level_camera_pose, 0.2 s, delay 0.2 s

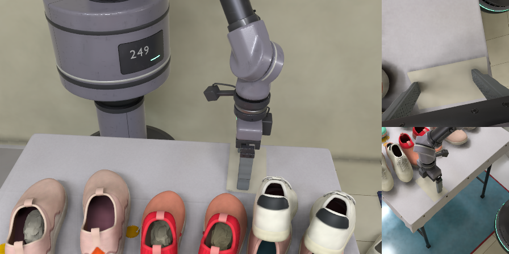R 119 622 657, 0 100 1, 11 -1 99, 104. Camera 1287, 0 62 79, 100 -1 0
R530655414500600501511499599104

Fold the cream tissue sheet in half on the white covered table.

R526650415500600500511500599104
